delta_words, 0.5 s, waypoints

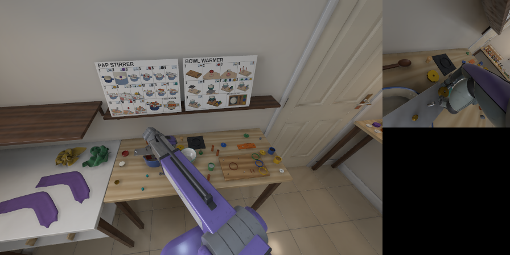R -141 783 634, 0 100 0, 84 0 54, 19, tips 14 30 122, 24 63 123, 7 65 123, -8 28 65, -17 31 57. Base. Camera 892, 0 69 73, 100 0 0

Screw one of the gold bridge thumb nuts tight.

R left 1 tipaway 0 open 12t500495500i500506500m500506500r500500500l500500500 B500500500
